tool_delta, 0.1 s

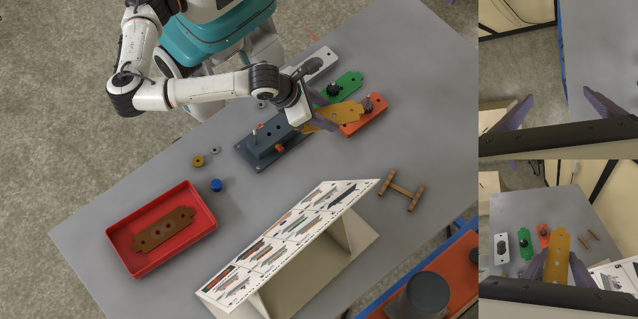R 125 1464 817, 56 82 13, 24 0 -97, 56. L 511 1503 1215, 0 100 0, -76 0 -65, 128. Base. Camera 2562, -5 90 43, 100 6 0

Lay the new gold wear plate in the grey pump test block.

R485491488509500488490 L500500500 B500500500
